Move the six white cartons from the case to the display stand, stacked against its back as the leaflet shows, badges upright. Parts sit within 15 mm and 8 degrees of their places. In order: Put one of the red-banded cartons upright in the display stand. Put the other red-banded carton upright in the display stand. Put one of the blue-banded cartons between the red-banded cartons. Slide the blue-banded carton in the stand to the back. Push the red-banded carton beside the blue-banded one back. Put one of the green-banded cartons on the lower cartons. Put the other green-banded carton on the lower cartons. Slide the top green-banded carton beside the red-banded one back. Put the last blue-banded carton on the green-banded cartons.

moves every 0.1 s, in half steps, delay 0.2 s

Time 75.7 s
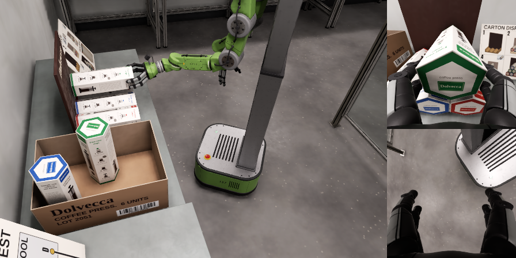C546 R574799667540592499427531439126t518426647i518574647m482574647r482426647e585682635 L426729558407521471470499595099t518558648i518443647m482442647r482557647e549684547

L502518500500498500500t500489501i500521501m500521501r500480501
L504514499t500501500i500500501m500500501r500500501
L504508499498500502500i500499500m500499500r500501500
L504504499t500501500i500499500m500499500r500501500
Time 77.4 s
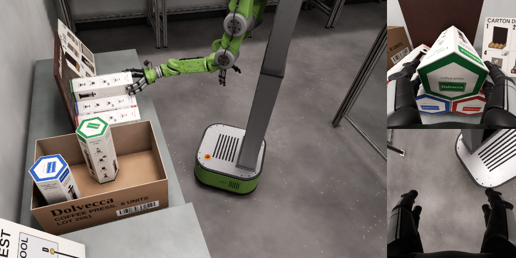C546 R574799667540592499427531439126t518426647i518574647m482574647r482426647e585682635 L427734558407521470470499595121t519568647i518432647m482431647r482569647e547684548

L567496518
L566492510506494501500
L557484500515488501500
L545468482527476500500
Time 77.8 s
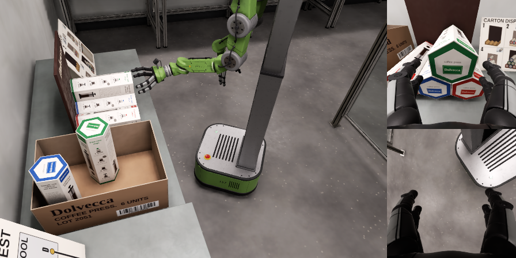C546 R575799667540592499427531439126t518426647i518574647m482574647r482426647e585682635 L440734561407522469468498595121t519568647i518432647m482431647r482569647e555684543

L536456468537466500500
L526450462543460499500
L519452457544458497500
L512458459542460495500
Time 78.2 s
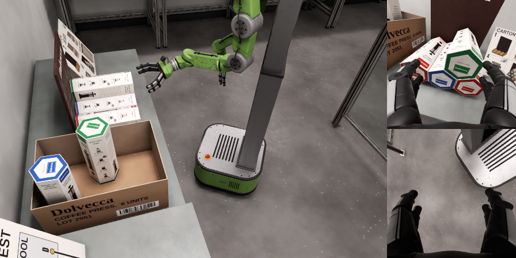C546 R575799667540592499427531439126t518426647i518574647m482574647r482426647e585682635 L448726555416532457449476582121t519568647i518432647m482431647r482569647e560683538

L506462462540462495500
L500466463540462495500
L498468462540462493500
L494468462541462493500
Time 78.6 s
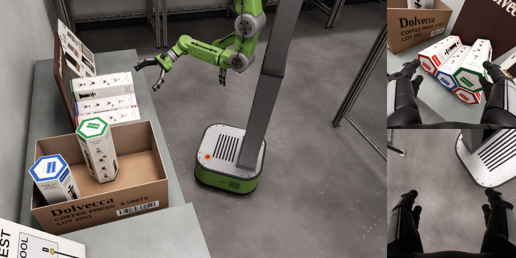C546 R575799667540592499427531439126t518426647i518574647m482574647r482426647e585682635 L451718546431550448428457554121t519568647i518432647m482431647r482569647e560682540

L492468465545460492500
L493468467547460492500
L491468467549462491500
L489468470550464493500
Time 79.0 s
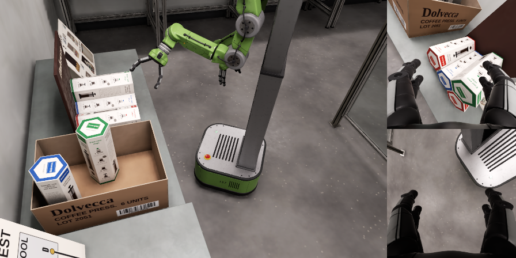C546 R575799667540592499427531439126t518426647i518574647m482574647r482426647e585682635 L449712538451573452414449510121t519568647i518432647m482431647r482569647e553682545

L490466472550464493500
L490464473550464493500
L489462476550466493500
L489462478552466495500
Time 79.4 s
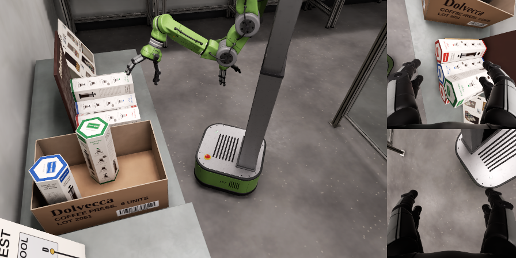C546 R574799667540592499427531439126t518426647i518574647m482574647r482426647e585682635 L448706533464588469414456474121t519568647i518432647m482431647r482569647e541680547

L487460478553468497500
L487456478553468497500
L487454478551468497500
L488456480546472496500
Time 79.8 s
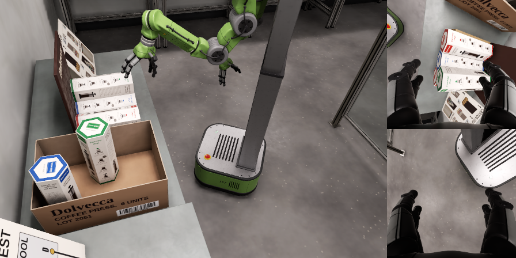C546 R574799667540592499427531439126t518426647i518574647m482574647r482426647e585682635 L445698530471596498424476440121t519568647i518432647m482431647r482569647e529675542

L490460482540476497500
L493472487529482500500
L497484495518490500500
L500492500
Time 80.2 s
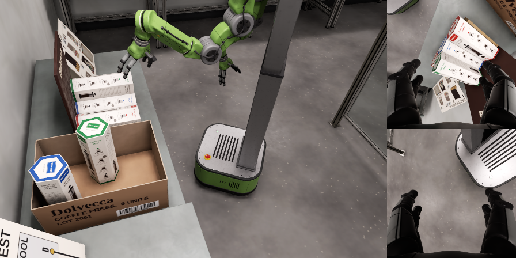C546 R574799667540592499427531439126t518426647i518574647m482574647r482426647e585682635 L442690526471593521436497423121t519568647i518432647m482431647r482569647e522672536

hold
hold
hold
hold
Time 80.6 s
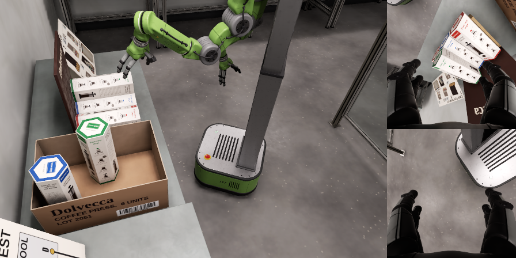C546 R574799667540592499427531439126t518426647i518574647m482574647r482426647e585682635 L442689526471593524437500422121t519568647i518432647m482431647r482569647e521671535

hold
hold
hold
L502498502
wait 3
B500502500
B500508500
B501517500
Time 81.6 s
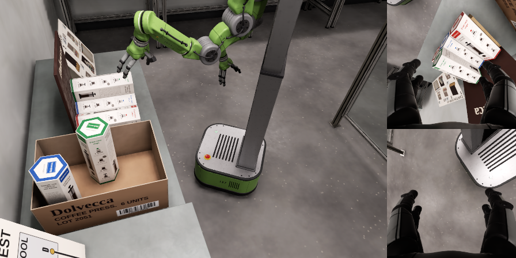C546 R574799667540592499427531439126t518426647i518574647m482574647r482426647e585682634 L442689526471593524437500422121t519568647i518432647m482431647r482569647e521671535

B501526500
B501534500
B502542500
B503549500
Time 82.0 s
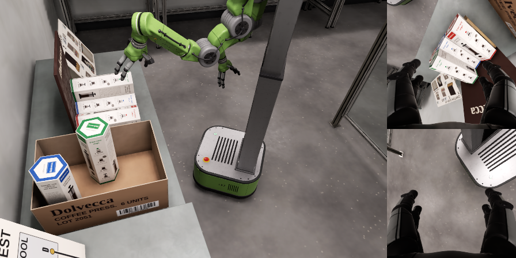C546 R571799657540592498427531439126t518426647i518574647m482574647r482426647e582682625 L439689518471593523437500422121t519568647i518432647m482431647r482569647e518671525

B502554500
B502557500
B503559500
B503561500
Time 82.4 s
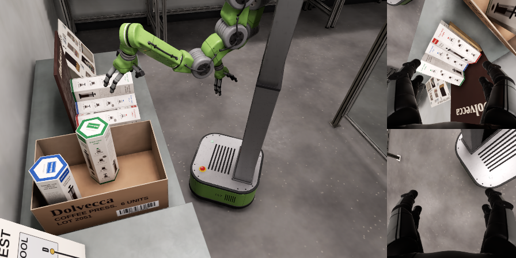C546 R564799636540592499427531439126t518426647i518574647m482574647r482426647e574682603 L431689495471593524437500422121t519568647i518432647m482431647r482569647e510671504

B502562500
B502560500
B503556500
B503552500
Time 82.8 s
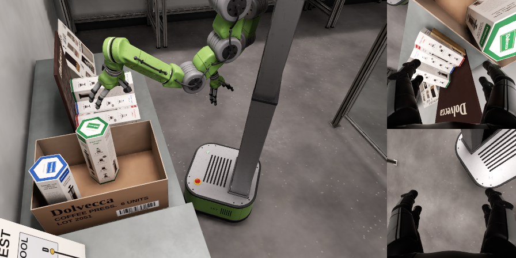C546 R555799611540592499427531439126t518426647i518574647m482574647r482426647e566682579 L422689470471593524437500422121t519568647i518432647m482431647r482569647e502671479

B502547500
B501540500
L505496505 B501532500
B501523500
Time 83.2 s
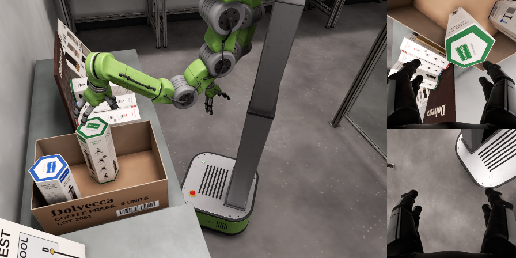C546 R548799591540592499427531439126t518426647i518574647m482574647r482426647e559682559 L415689451471593524437500422121t519568647i518432647m482431647r482569647e495671460

B501515500
hold
hold
hold
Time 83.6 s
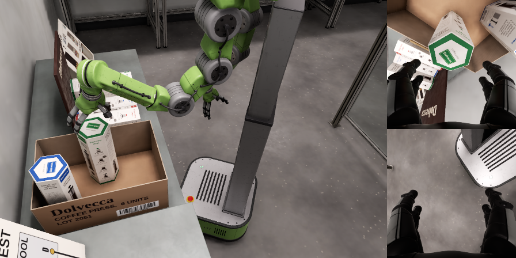C546 R546799584540592499427531439126t518426647i518574647m482574647r482426647e556682553 L413689444471593524437500422121t519568647i518432647m482431647r482569647e493671453

hold
hold
hold
hold
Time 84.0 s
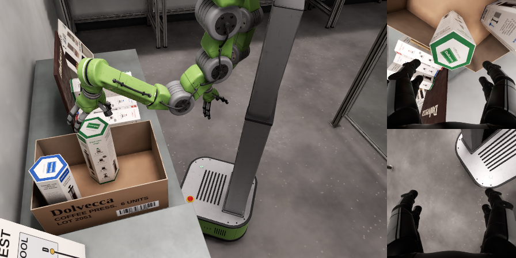C546 R546799585540592498427531439126t518426647i518574647m482574647r482426647e556682553 L413689445471593523437500422121t519568647i518432647m482431647r482569647e493671453

hold
hold
hold
L504516501
